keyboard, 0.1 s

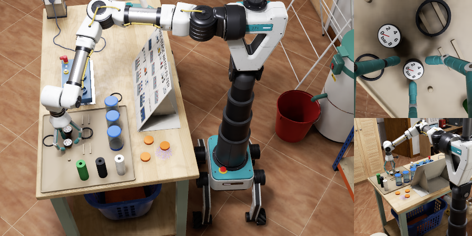R -447 1518 1071, 0 100 0, 60 0 -80, 52, tips 0 -33 199, 27 16 199, -28 16 199. Base. Camera 2414, 1 78 62, 100 -1 0

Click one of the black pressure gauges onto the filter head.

> x9 thumb 0 -8 0 index 7 4 0 middle -7 5 0
